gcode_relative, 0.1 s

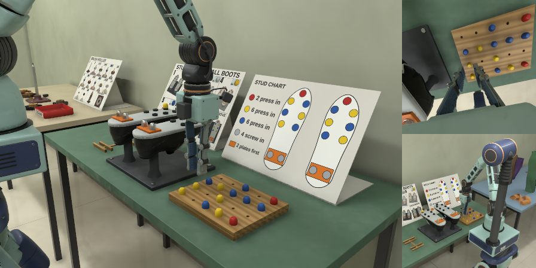R 443 -132 75, -1 1 -100, 4 -100 -1, 27. Base. Camera -37 -772 404, 58 76 -30, 79 -61 0

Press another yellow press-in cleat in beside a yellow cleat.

G91 G1 X0.1 Y0.1 Z-4.3
